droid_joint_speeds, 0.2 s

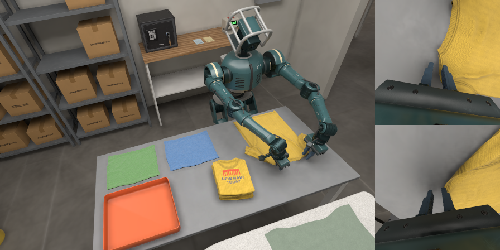R joints 83 -2 -90 18 -75 82 -73, 631 -57 830, -6 28 -96, -100 -3 5, 22. L joints 81 11 -83 36 -87 86 -64, 616 120 829, -9 -20 -98, -100 -2 9, 22. Torso joints 325. Base. Camera 1193 -639 1818, -72 14 -68, 27 96 -9

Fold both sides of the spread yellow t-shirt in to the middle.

[0.00, 0.09, -0.01, 0.20, -0.04, -0.20, 0.08, 0.80, -0.01, -0.01, 0.07, -0.06, 0.02, -0.19, -0.07, 0.80, 0.000, 0.000, 0.000, 0.00]
